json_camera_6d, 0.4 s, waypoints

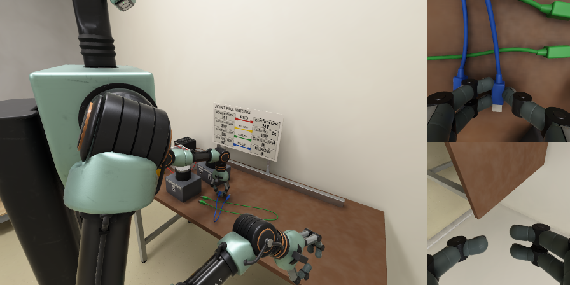R 260 309 536, 75 50 45, 47 -87 18, 23, tips 0 -20 129, 12 19 131, -12 20 131. L 34 279 1144, -2 92 38, -94 -15 32, 9, tips 0 12 144, 12 -14 146, -12 -14 146. Base. Camera 717, 2 -93 -38
{"right": {"position": [0.260, 0.309, 0.536], "rotation": [-0.474, -0.076, 0.877, 0.469, -0.865, 0.178], "gripper": 0.023, "thumb": [0.000, -0.020, 0.129], "index": [0.012, 0.019, 0.131], "middle": [-0.012, 0.020, 0.131]}, "left": {"position": [0.034, 0.279, 1.144], "rotation": [-0.352, 0.352, -0.868, -0.936, -0.154, 0.317], "gripper": 0.009, "thumb": [0.000, 0.012, 0.144], "index": [0.012, -0.014, 0.146], "middle": [-0.012, -0.014, 0.146]}, "base": [0.000, 0.000, 0.000]}

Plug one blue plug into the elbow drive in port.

{"right": {"position": [0.260, 0.309, 0.536], "rotation": [-0.474, -0.077, 0.877, 0.468, -0.866, 0.177], "gripper": 0.023, "thumb": [0.000, -0.020, 0.129], "index": [0.012, 0.019, 0.131], "middle": [-0.012, 0.020, 0.131]}, "left": {"position": [0.034, 0.265, 1.137], "rotation": [-0.351, 0.351, -0.868, -0.936, -0.155, 0.316], "gripper": 0.000, "thumb": [0.000, -0.013, 0.129], "index": [0.012, 0.008, 0.136], "middle": [-0.012, 0.008, 0.137]}, "base": [0.000, 0.000, -0.001]}
